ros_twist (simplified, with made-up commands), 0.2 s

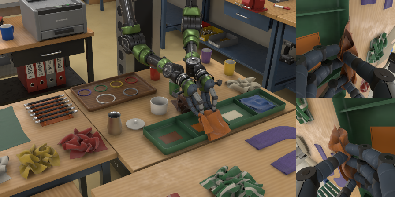R 756 -202 97, 71 8 -70, -71 16 -69, 0, tips 0 -5 144, 12 8 144, -12 7 147. L 758 -135 96, 70 -15 -70, 70 -7 71, 0, tips 0 3 144, 12 -17 144, -12 -9 147. Base. Camera 1861 -1159 1003, -73 46 -50, 52 85 1

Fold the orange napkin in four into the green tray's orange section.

right_twist: {linear: {x: -0.034, y: 0.002, z: -0.021}, angular: {x: 0.00, y: 0.00, z: 0.00}}
right_gripper: {position: 0.000}
right_thumb: {thumb_x: 0.000, thumb_y: 0.000, thumb_z: 0.000}
right_index: {index_x: 0.000, index_y: 0.000, index_z: 0.000}
right_middle: {middle_x: 0.000, middle_y: 0.000, middle_z: 0.000}
left_twist: {linear: {x: -0.035, y: -0.003, z: -0.022}, angular: {x: 0.01, y: -0.05, z: 0.00}}
left_gripper: {position: 0.000}
left_thumb: {thumb_x: 0.000, thumb_y: 0.000, thumb_z: 0.000}
left_index: {index_x: 0.000, index_y: 0.000, index_z: 0.000}
left_middle: {middle_x: 0.000, middle_y: 0.000, middle_z: 0.000}
cmd_vel: {linear: {x: 0.000, y: 0.000}, angular: {z: 0.00}}
